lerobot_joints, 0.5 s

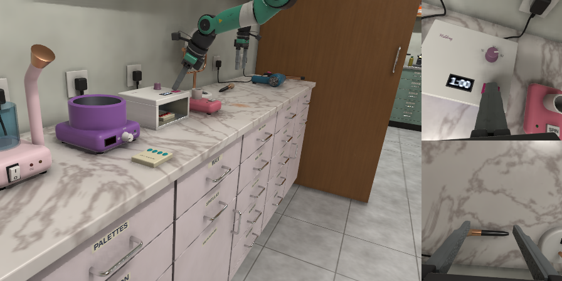R joints 33 47 7 0 -54 -33, 345 -427 139, 0 0 -100, 0 100 0, 80. L joints 1 -8 82 0 -44 -160, 327 204 118, 50 1 -87, 31 -94 17, 0. Torso joints 596. Base. Camera -295 1148 323, 42 -84 -33, -88 -46 6
{"right_j1.pos": 33.4, "right_j2.pos": 46.6, "right_j3.pos": 7.4, "right_j4.pos": 0.0, "right_j5.pos": -54.0, "right_j6.pos": -33.4, "right_grip.pos": 100, "left_j1.pos": 0.8, "left_j2.pos": -8.3, "left_j3.pos": 81.9, "left_j4.pos": -0.1, "left_j5.pos": -43.6, "left_j6.pos": -160.1, "left_grip.pos": 0, "t1.pos": 595.8, "forward.pos": 0.0, "left.pos": 0.0, "turn_left.pos": 0.0}

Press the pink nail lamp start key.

{"right_j1.pos": 33.4, "right_j2.pos": 46.7, "right_j3.pos": 7.1, "right_j4.pos": 0.0, "right_j5.pos": -53.8, "right_j6.pos": -33.4, "right_grip.pos": 100, "left_j1.pos": 0.4, "left_j2.pos": -10.6, "left_j3.pos": 88.2, "left_j4.pos": -0.7, "left_j5.pos": -47.0, "left_j6.pos": -159.1, "left_grip.pos": 20, "t1.pos": 595.7, "forward.pos": 0.0, "left.pos": 0.1, "turn_left.pos": 0.0}
